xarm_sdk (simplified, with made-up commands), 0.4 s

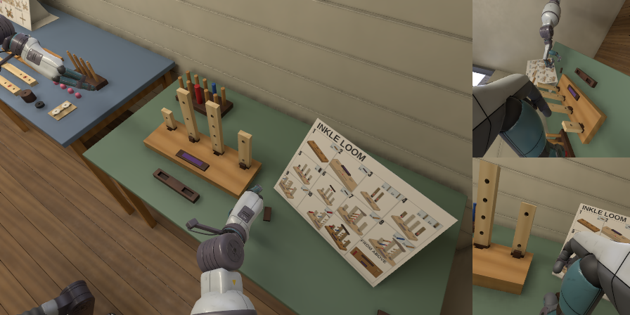R 789 -180 870, 30 34 -89, 93 9 35, 24, tips 24 27 133, 25 89 136, 9 54 93. L 612 429 1080, 58 0 -81, -14 98 -10, 37, tips 21 -19 153, 21 -97 155, 9 -54 93. Base. Camera 545 -456 1637, 36 46 -81, 76 -65 -3
right.set_servo_cartesian([789.4, -179.8, 869.5, 158.5, -17.0, 102.3])
right.set_gripper_position(171)
right.move_thumb(23.8, 27.2, 133.1)
right.move_index(24.8, 88.9, 135.6)
right.move_middle(8.8, 54.3, 92.9)
left.set_servo_cartesian([612.3, 428.7, 1080.0, -173.1, 34.8, -167.8])
left.set_gripper_position(261)
left.move_thumb(21.2, -18.9, 153.4)
left.move_index(21.4, -97.3, 154.8)
left.move_middle(8.6, -54.3, 92.8)
base.move(0.0, 0.0, 0.0)

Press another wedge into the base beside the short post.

right.set_servo_cartesian([797.3, -197.0, 853.5, 160.1, -25.7, 85.4])
right.set_gripper_position(174)
right.move_thumb(23.8, 27.3, 133.1)
right.move_index(24.6, 88.9, 135.5)
right.move_middle(8.4, 54.5, 92.5)
left.set_servo_cartesian([612.4, 428.7, 1079.9, -173.1, 34.8, -167.8])
left.move_thumb(21.2, -19.0, 153.4)
left.move_index(21.4, -97.2, 154.8)
left.move_middle(8.6, -54.5, 92.5)
